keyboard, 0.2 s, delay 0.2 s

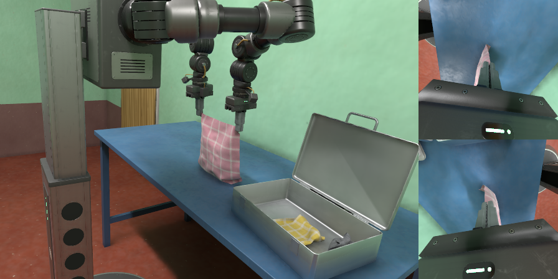R 133 290 1132, 4 100 7, -82 7 -57, 1. L -20 290 1350, 6 100 3, 79 -7 60, 2. Base. Camera 541, 2 29 96, 100 -8 0

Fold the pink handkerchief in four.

R> a9 f13 s7 x1 L> a11 f13 s7 x2
